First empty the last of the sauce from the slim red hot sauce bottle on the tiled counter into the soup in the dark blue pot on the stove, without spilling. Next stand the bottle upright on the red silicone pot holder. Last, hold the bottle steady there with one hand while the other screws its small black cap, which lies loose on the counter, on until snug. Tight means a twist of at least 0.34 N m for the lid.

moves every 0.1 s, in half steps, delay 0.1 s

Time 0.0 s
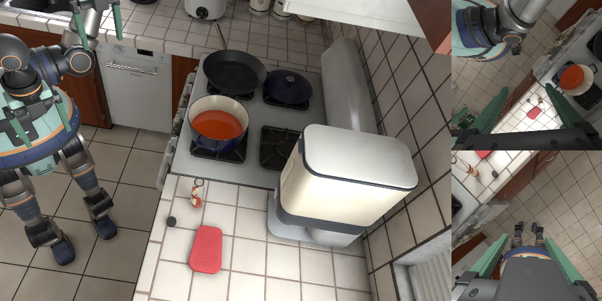C552 R410658372500600500422500438080e350623341 L433629430500600500579500562080e423604492

hold
R500504500 L500504500
R500516500e500516500 L500516500e500516500
R500532500e500534500 L500532500e500534500
R500546500e500544500 L500546500e500544502
R500552500e500546496 L500552500e502546504
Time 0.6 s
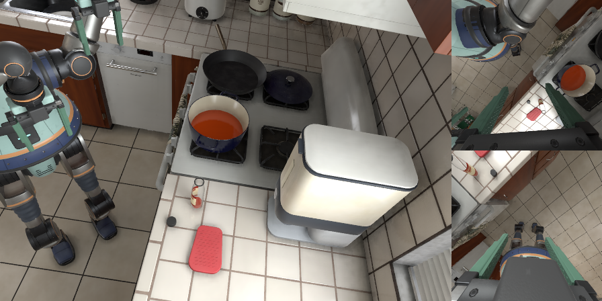C552 R410665372500600500422500437080e350629341 L433635430500600500579500562080e423610492

R500548500e500544496 L500548500e502544504
R500540500e500540500 L500540500e500540500
R500540500e500540500 L500540500e500540500
R500538500e500540500 L500538500e500540500
R500540500e500542500 L500540500e500540500
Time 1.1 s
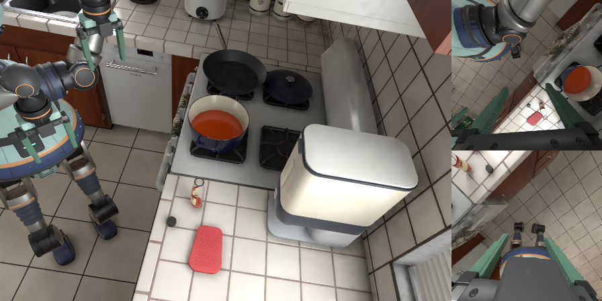C552 R410676372500600500422499437080e350638340 L433646430500600500579500562080e424619493

R500538500e500540502 L500538500e500540498
R500530500e501536506 L500530500e495538494
R500514500 Le495522494
L500502500
hold
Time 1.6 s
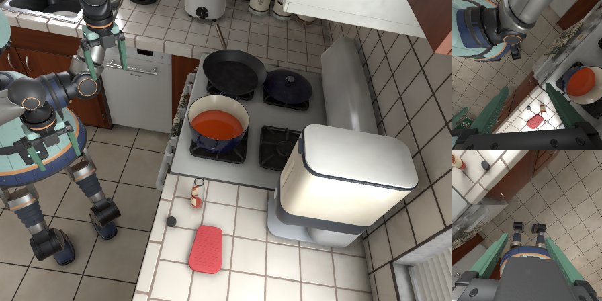C552 R410683372500600500422500437080e350647341 L433653430500600500579500562080e423628492

hold
hold
L510514501492492505500e522518516
L520528500483484508500e544538532
L528536499477478510500
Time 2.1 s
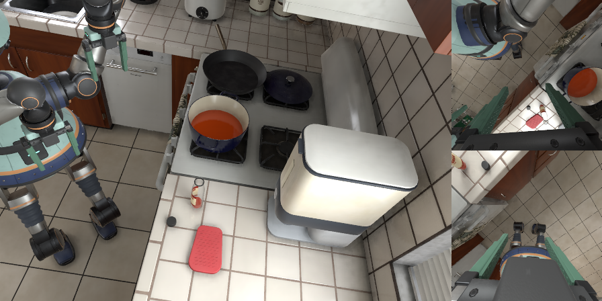C552 R409683372500600500422500437080e350647341 L434655430498600496576504565080e425629493

L528536495475476513500
L525534489477474512500
L525532487479472510500
L527530485479470510500
L524530483479470512500
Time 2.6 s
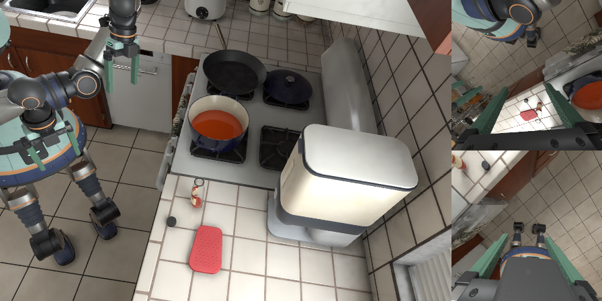C552 R410683372500600500422500437080e350647341 L442665427491595471554529579080e435644505

L524528481481472512500
L524528479481470512500
L522528480483470512500
L522526480483470512500e506536519
L522524478483470512500e504536520
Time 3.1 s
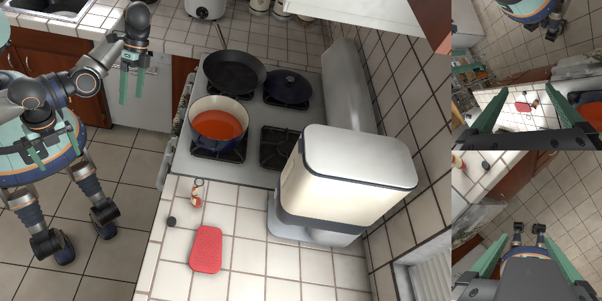C552 R410683372500600500422500437080e350647341 L448673422491587452527548583080e439655510

L524526477481470514500e506538517
L524526477481472514500
L524526475483472514500
L524526475484470516500
L524524477482470516500
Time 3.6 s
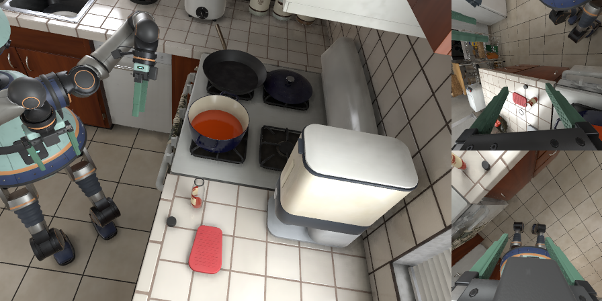C552 R410683372500600500422500437080e350647341 L455680415494577437496563577080e440664515

L524524479482472516500
L522526480482474516500
L522526480482474516500
L524526481482472516500
L524526481480472518500
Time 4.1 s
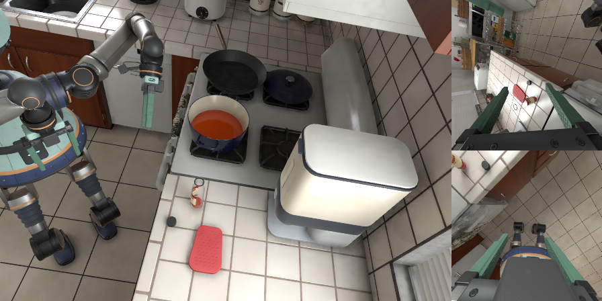C552 R410683372500600500422500437080e350647341 L461686409501564424467573561080e435668519

L522526484480474518500
L523526486480476518500
L523526486480476518500
L523526486478476518500
L523526488478476518500
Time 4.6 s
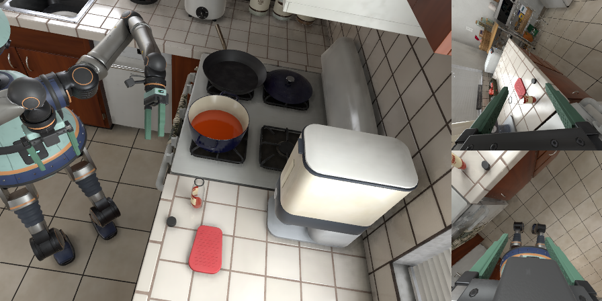C552 R410683372500600500422500437080e350647341 L468694405510549413443574535080e431668521

L523526490478478518500
L521526490478478518500
L521526490478478520500
L521526490478478520500
L523526490478478520500
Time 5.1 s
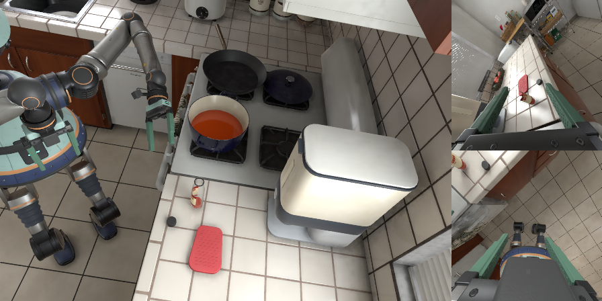C552 R410683372500600500422500437080e350647341 L474701402521533408425566507080e432671521

L523526492478478520500
L521526492478478520500
L521526492478478522500
L523526494480480522500
L523526494480480522500
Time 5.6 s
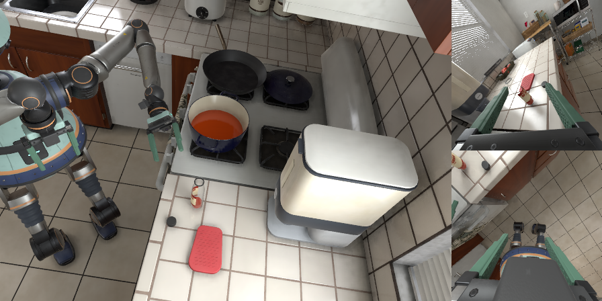C552 R410683372500600500422500437080e350647341 L480708400534520408415548479080e437677520

L523526494478480522500
L523526494478480524500
L523526492480482524500
L525528489480482524500
L531530485478482522500
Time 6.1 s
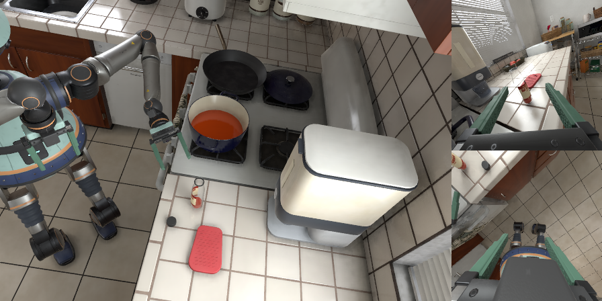C552 R410683372500600500422500437080e350647341 L486715398547511412413521456080e444685516

L534532480478482522500
L537530470480486518500
L534526464485490514500
L522516476493494507500
hold
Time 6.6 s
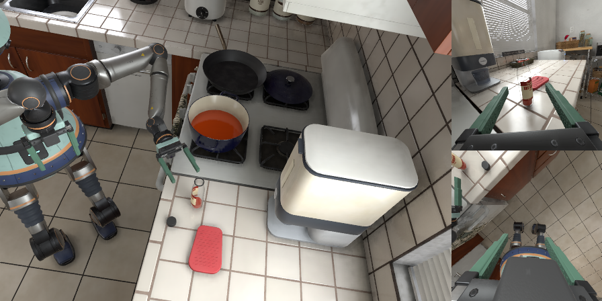C552 R410683372500600500422500437080e350647341 L495722390555505417416501445080e456690505

hold
L500498502500500500500
hold
L500500500
L504500496500500500495
L523504473
L545508449500500500492
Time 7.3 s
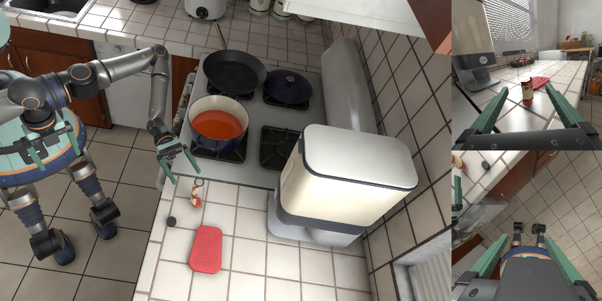C552 R409683372500600500422500437080e350647341 L496722390555505417417500445075e458690503

L550510437
L546506437500500500494
L535502448
L523502465
L512500483
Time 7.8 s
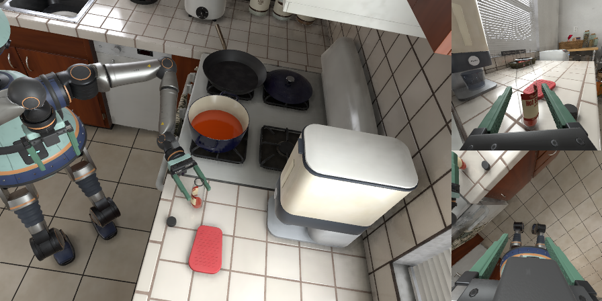C552 R410683372500600500422499437080e350647341 L506723375555505417416500445063e465693491

L504500496
hold
L498502500500500500466
hold
L500500500
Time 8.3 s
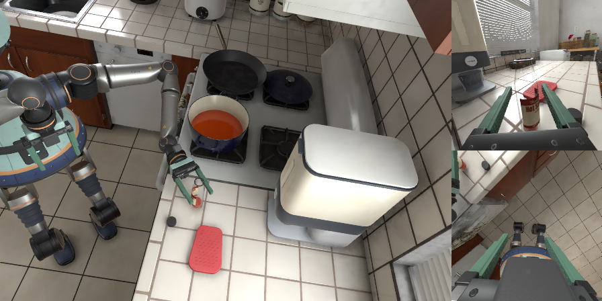C552 R410683372500600500422499437080e350647341 L508723373555505417417500445060e466693488

hold
hold
hold
hold
hold
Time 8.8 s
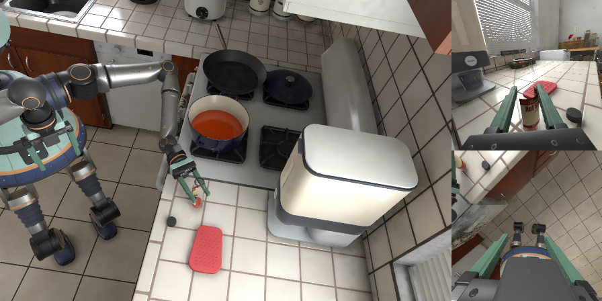C552 R410683372500600500422500437080e350647341 L508723373555505417417500445040e466693488

L492472499500508500500
L484444502500518500500
L469424513496524504500
L456420525493524509500
L458420541488520515500
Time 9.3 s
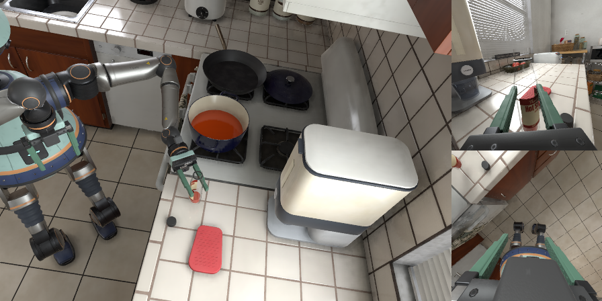C552 R410683372500600500422500437080e350647341 L503711375544504410410497456040e461690498

Re498500500 L467426552482514522500e452500563
L483438548480508524500
L498450536479504526500
L508468523477500527500
L518476514475496527500
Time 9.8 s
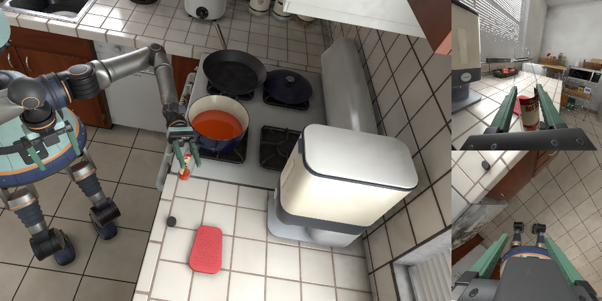C552 R410683372500600500422500437080e350647341 L498695386535497406410472467040e452694509

L526482515481498528500
L533486523487500530500
L534490533495502533500e486544503
L530496541502502534500e483534508
L526504558506502534500e475526515
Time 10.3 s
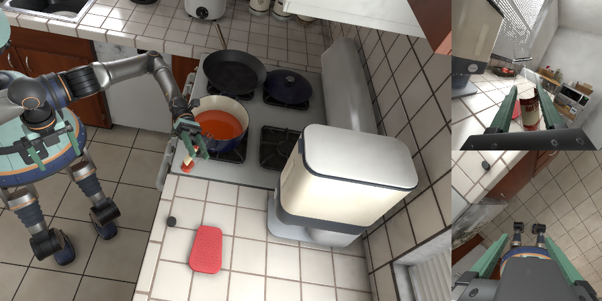C552 R410683372500600500422500437080e350647341 L504691392536495407420447472040e450702510

L521508570508500533500e470520519
L514514577509496533500e464516524
L508516580509492533500
L503518582507490531500
L498518579503488532500
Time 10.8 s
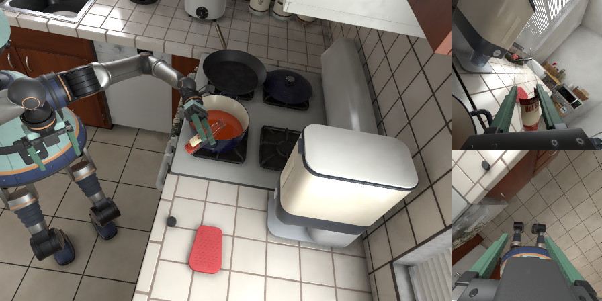C552 R410683372500600500422500437080e350647341 L510694412538515409444425465040e439708517

L494518573499486530500
L491516563499486526500
L494508539500490516500
hold
hold
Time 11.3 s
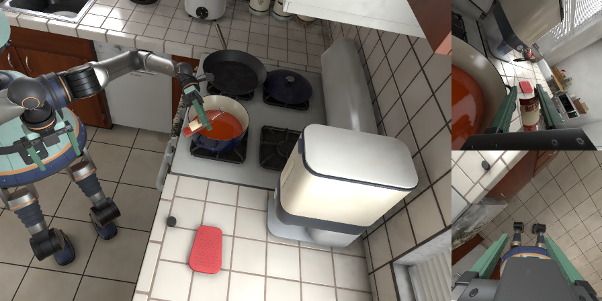C552 R410683372500600500422500437080e350647341 L508698428543524413465415460040e430709522

hold
L498502518497496514500e492506503
L496502535495490527500
L494502537491486531500
L493500531489486531500
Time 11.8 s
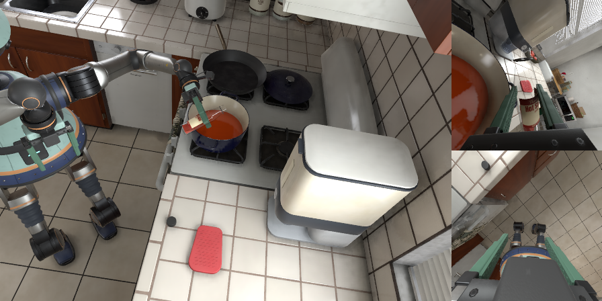C552 R410683372500600500422499437080e350647341 L508698433544527414478411460040e427709523

L494500523489486531500
L496500517487488530500
L497498510485488530500e492498503
L499498506485488530500
L500498504485490530500
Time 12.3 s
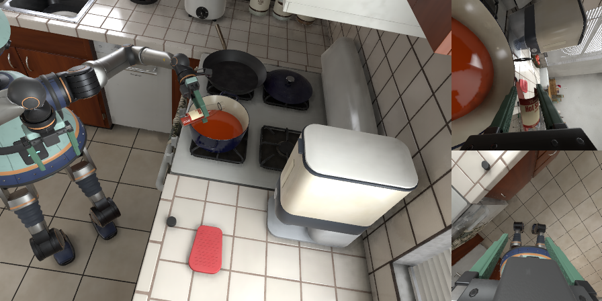C552 R410683372500600500422500437080e350647341 L507698438546530416506405470040e424707525

L500500502483490528500
L502498500481490528500
L504496500481490528500
L506492499479492528500
L506490501479492526500e504504498
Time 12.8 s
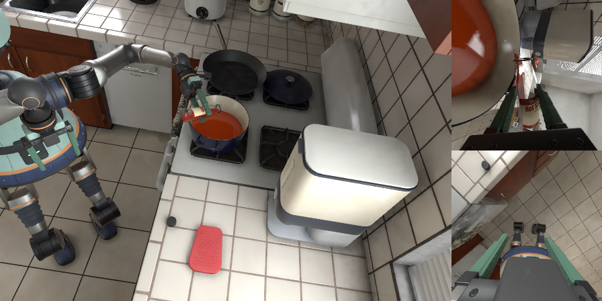C552 R410683372500600500422499437080e350647341 L507698438546528416537408489040e424704526

L506486501477494527500
L504482502477494527500
L506480501477494527500
L506480503476494525500
L504480504476496525500
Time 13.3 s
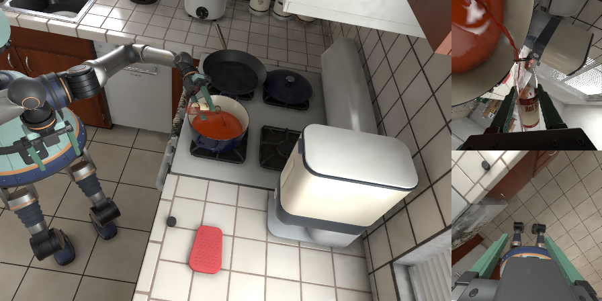C552 R410683372500600500422500437080e350647341 L509693438544521413559420511040e425704525

L502482504476496525500
L500486502478498522500e500508498
L500490500482498518500e500510498
L500494500489500511500e502506498
hold
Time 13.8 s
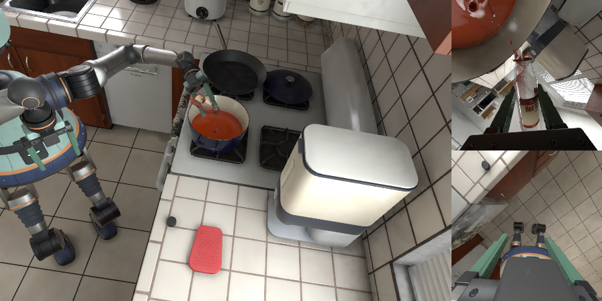C552 R410683372500600500422500437080e350647341 L509689439543513411572436526040e425705525

L500500500500500500500
L500500500
hold
hold
hold
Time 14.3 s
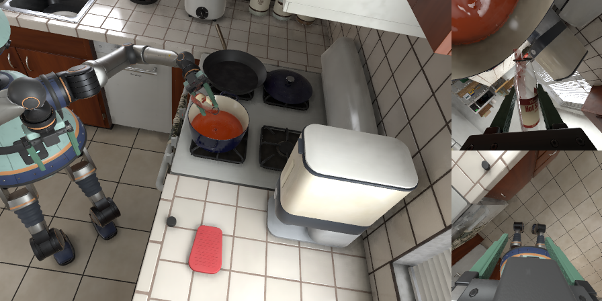C552 R410683372500600500422500437080e350647341 L509689439543513411573438527040e425706525

hold
hold
hold
hold
hold
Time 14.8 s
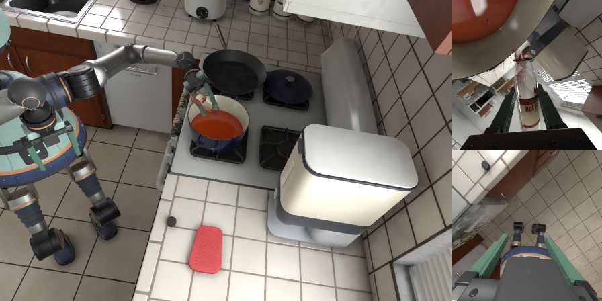C552 R410683372500600500422500437080e350647341 L509689439543513411573438526040e425706525

hold
hold
hold
hold
hold
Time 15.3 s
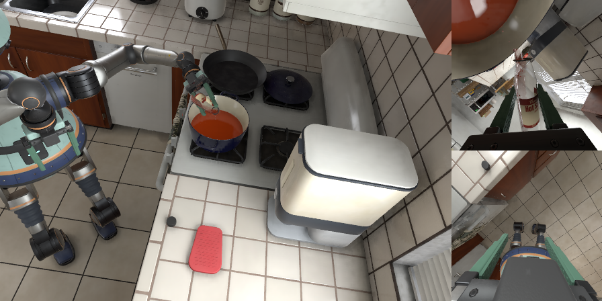C552 R410683372500600500422500437080e350647341 L509689439543513411573438526040e425706525

hold
hold
hold
hold
hold
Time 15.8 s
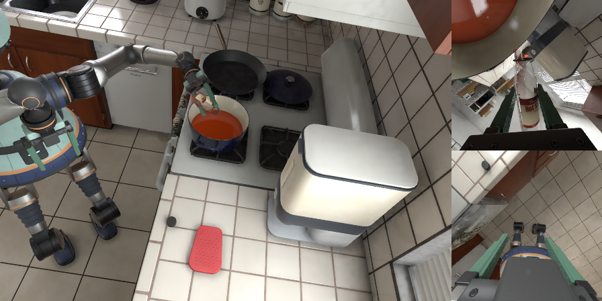C552 R410683372500600500422500437080e350647341 L509689439543513411573438526040e425706525

hold
hold
hold
hold
hold
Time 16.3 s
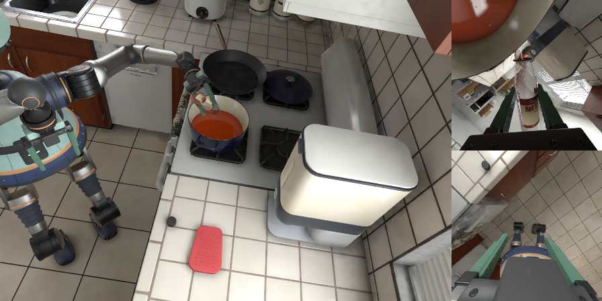C552 R410683372500600500422500437080e350647341 L509689439543513411573438526040e425706525

hold
hold
hold
hold
hold
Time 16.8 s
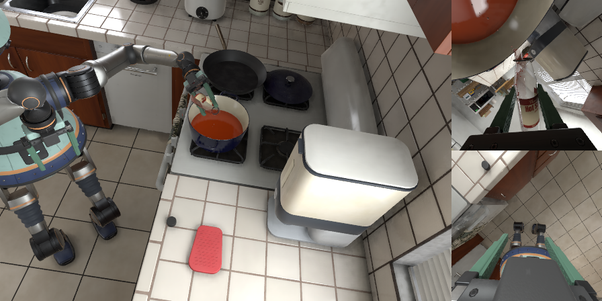C552 R410683372500600500422500437080e350647341 L509689439543513411573438526040e425706525

hold
hold
hold
hold
hold
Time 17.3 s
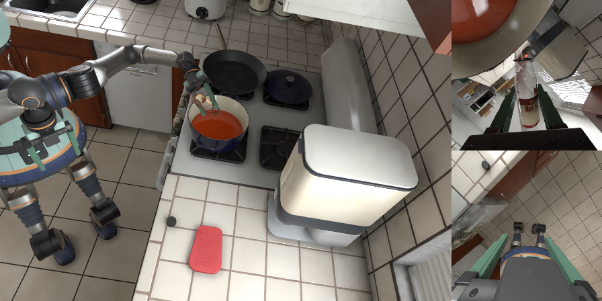C552 R410683372500600500422500437080e350647341 L509689439543513411573438526040e425706525

hold
hold
hold
hold
hold
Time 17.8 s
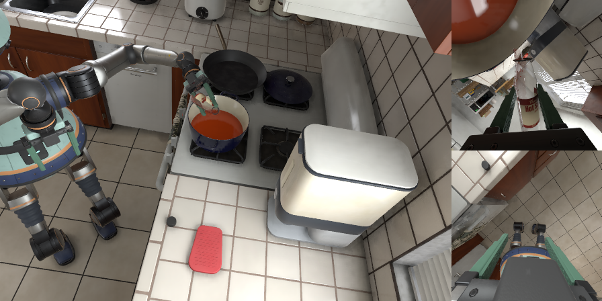C552 R410683372500600500422500437080e350647341 L509689439543513411573438526040e425706525

hold
hold
hold
hold
hold
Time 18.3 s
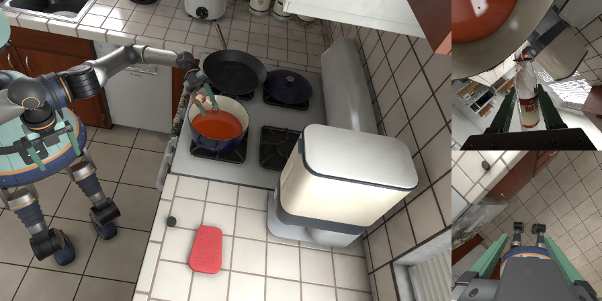C552 R410683372500600500422500437080e350647341 L509689439543513411573438526040e425706525

hold
hold
hold
hold
hold
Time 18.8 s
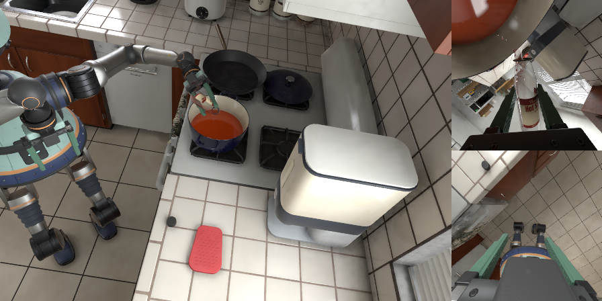C552 R410683372500600500422500437080e350647341 L509689439543513411573438526040e425706525

hold
hold
hold
hold
hold
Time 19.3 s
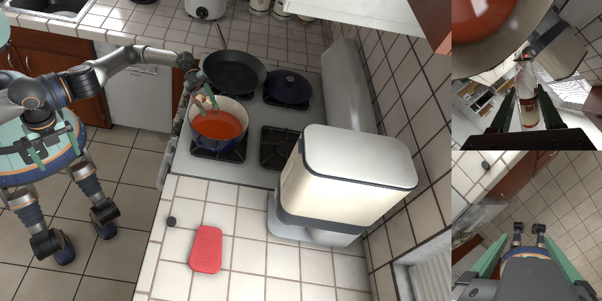C552 R410683372500600500422500437080e350647341 L509689439543513411573438526040e425706525

hold
hold
hold
hold
hold
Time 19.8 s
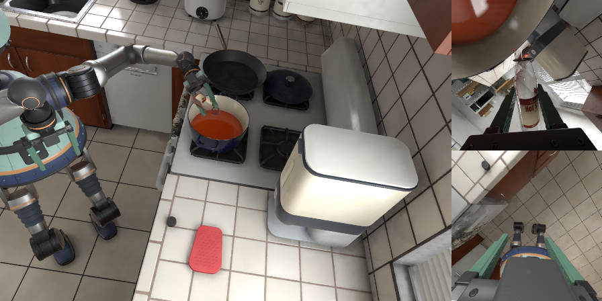C552 R410683372500600500422500437080e350647341 L509689439543513411573438526040e425706525

hold
hold
hold
hold
hold
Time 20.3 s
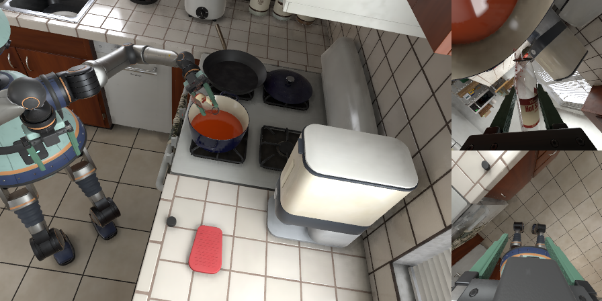C552 R410683372500600500422500437080e350647341 L509689439543513411573438526040e425706525

hold
hold
hold
hold
L498506498509500489500
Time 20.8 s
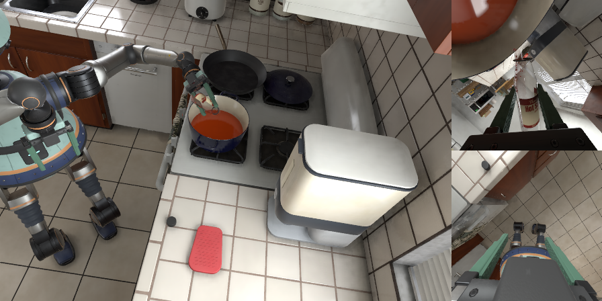C552 R410683372500600500422500437080e350647341 L509689439543513411573438526040e425706525

L496514496520498478500
L496516496523498473500
L496516496525498471500
L498520496525498471500e492498503
L498520496525498471500e492500503
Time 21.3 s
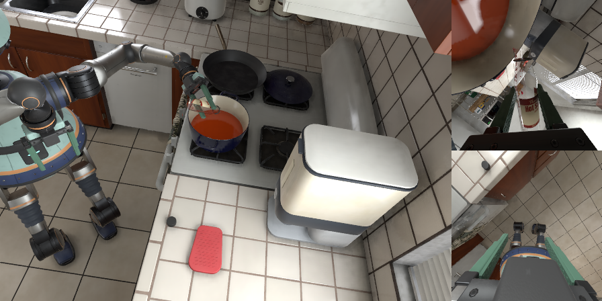C552 R410683372500600500422499437080e350647341 L508692438547518414560422516040e423704526

L498518496523498471500e492496503
L498514496523498473500e490492505
L498512496523496471500
L502510496523496469500
L502510496523496469500
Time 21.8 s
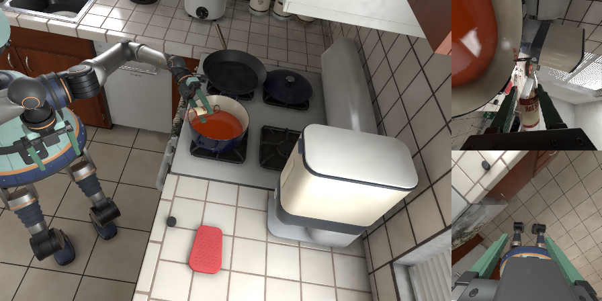C552 R410683372500600500422499437080e350647341 L508697437555523420537407498040e420702527

L504506496521496472500
L506502495519498470500e498490502
L507500493519498470500
L511498491521498470500e508492499
L513494489519500468500
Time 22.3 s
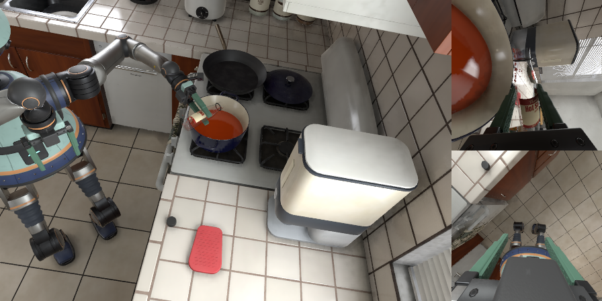C552 R410683372500600500422499437080e350647341 L509698436564521426509403480040e419698528

L516490482517500468500
L520488478517500468500
L529486465517500466500
L537486450517500466500
L545490429519500470500
